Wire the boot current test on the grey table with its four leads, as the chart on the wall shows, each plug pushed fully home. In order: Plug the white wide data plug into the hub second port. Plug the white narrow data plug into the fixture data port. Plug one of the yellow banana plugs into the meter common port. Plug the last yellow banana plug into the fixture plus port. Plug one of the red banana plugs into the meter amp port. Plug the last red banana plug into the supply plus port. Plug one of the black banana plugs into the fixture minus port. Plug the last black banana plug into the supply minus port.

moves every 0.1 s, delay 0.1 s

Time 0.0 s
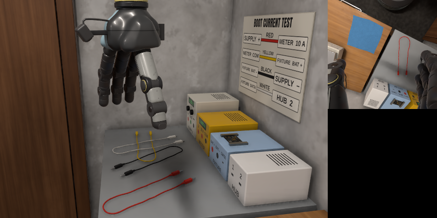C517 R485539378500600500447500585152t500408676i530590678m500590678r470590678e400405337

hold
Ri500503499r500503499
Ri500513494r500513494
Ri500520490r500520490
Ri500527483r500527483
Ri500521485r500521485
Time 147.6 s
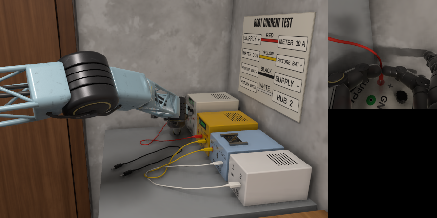C517 R514603549507542590498409542000t500486658i530594676m500509661r470594676e459533391

R502500500i500501500m500494496r500502499
Rt500505497m500492495r500501500
Rm500491495
Rt500506496m500490494
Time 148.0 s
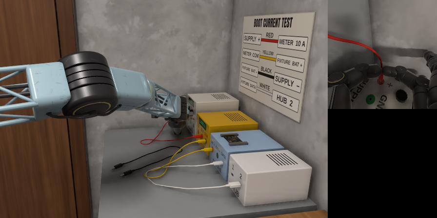C517 R515603549507542590498409542000t500486658i530595676m500509661r470595676e459533391

Rt500507495m500489493r500499500
R503500500m500488493
R505501500500500499500
R506501500500499498500t500508496i500499500
R507501501
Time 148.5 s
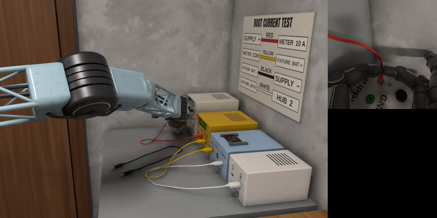C517 R515603549507542591498409542000t500486658i530595676m500509660r470594676e459533392

R507500501500500499500
R507499500500500499500
R509499500
R510499500
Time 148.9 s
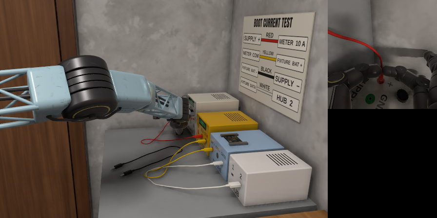C517 R516603550506542591495409542000t500486658i530595676m500509661r470594676e458535393

R511499500
R511498500
R510498500
hold
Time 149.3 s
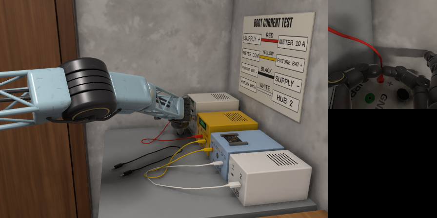C517 R517604550505541591494409541000t500486658i530595676m500509661r470594676e458536393

hold
hold
hold
R511498500
hold
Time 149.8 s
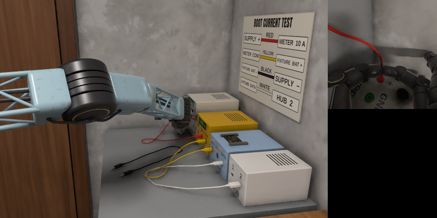C517 R517603550506541591494409541000t500486658i530595676m500509661r470594676e458537393

R512499500
hold
hold
R512498500
hold
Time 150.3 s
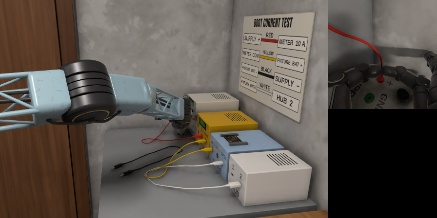C517 R517604550505540591493409541000t500486658i530595676m500509661r470594676e458537394

hold
R501501500500500500500
hold
hold
hold
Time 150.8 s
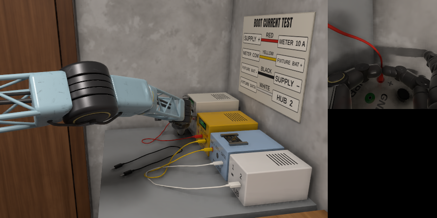C517 R517604550505540591492409540000t500486658i530595676m500509661r470594676e458538393

R502500500
hold
R501500500t500505497m500492495
R500500500t500501499m500498499
R499500500t500499500m500501500
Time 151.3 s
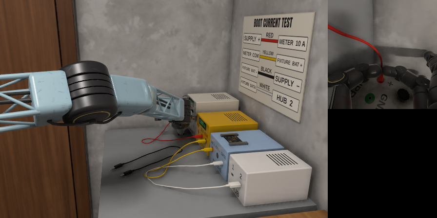C517 R517604550506540591493409540000t500486659i530594676m500509661r470595676e458538393

hold
R498498497t500498500m500502500
R493492490m500502500
R489486482498500500500t500496500i500507497m500505500r500507497
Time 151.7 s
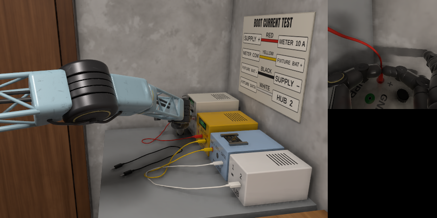C517 R516603548506540591493409541002t500485658i530594676m500510661r470595676e460535390

R489482477493500499500i500516491m500505500r500516491
R489482478489500498500t500499499i500517491m500504499r500517491e496445492
R489482479486501497500i500516490r500516490e488439500
R491486481484501497500i500513490r500514490e479439512
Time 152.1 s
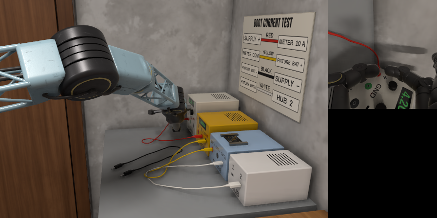C517 R511596540507549587491414550009t500482658i530610668m500515660r470611667e460521385

R492488484482501497500i500511491r500511491e470441523
R493491485481501496500i500508494e465446528
R495491485479501495500e462454533
R496491485475501494500i500502499e457463540
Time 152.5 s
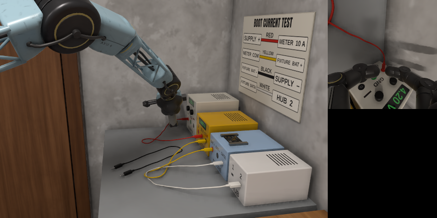C517 R508592531512571569487432572009t500483657i530624657m500515660r470624658e447493394

R498492486472502494500r500501499e456475544
R500492487471502493500e459488546
R501493487473502493500
R500492488478501494500i500502498
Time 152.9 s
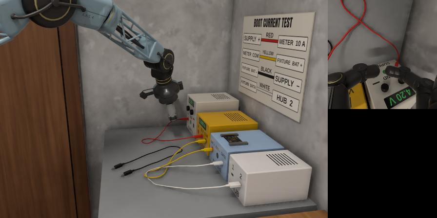C517 R508590524520590538484465592009t500483657i530623659m500515660r470625657e432486410

R498492490484501495500
R499494494491501497500
hold
R500500500
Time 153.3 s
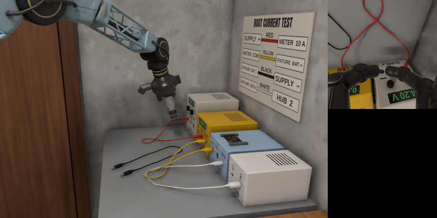C517 R508588521524594525484479596009t500483657i530623659m500515660r470625657e427486415

hold
hold
hold
R500499500
R499499500
